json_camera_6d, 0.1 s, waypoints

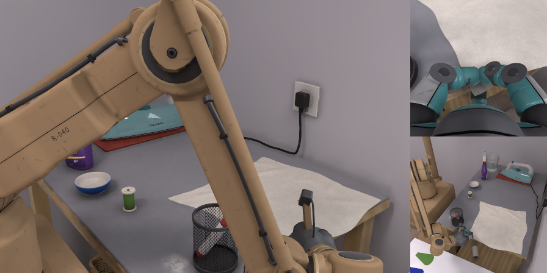R 151 197 783, -22 1 98, 89 42 19, 1, tips 0 -8 109, 9 5 110, -13 7 112. Camera 1355, 0 -93 -37
{"arm": {"position": [0.151, 0.197, 0.783], "rotation": [0.412, -0.906, 0.100, 0.885, 0.424, 0.192], "gripper": 0.001, "thumb": [0.000, -0.008, 0.109], "index": [0.009, 0.005, 0.110], "middle": [-0.013, 0.007, 0.112]}}

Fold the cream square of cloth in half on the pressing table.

{"arm": {"position": [0.147, 0.184, 0.785], "rotation": [0.425, -0.903, 0.070, 0.882, 0.430, 0.195], "gripper": 0.000, "thumb": [0.000, -0.004, 0.106], "index": [0.005, 0.002, 0.107], "middle": [-0.012, 0.007, 0.111]}}
